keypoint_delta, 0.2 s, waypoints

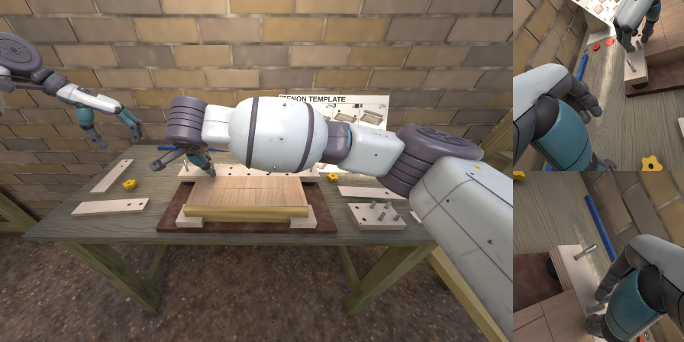R -158 334 459, 23 94 25, -56 -8 82, 10, tips 21 36 153, 23 80 155, 9 54 92. L -444 252 501, 0 100 1, -90 0 -44, 68, tips 21 -14 153, 29 -102 155, 6 -102 155. Camera 427, 0 60 80, 100 0 0

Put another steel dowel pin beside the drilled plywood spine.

R500497500503500496497500504t500499500i500500500m500500501 L500500500504500502496500498t500501500m500500500
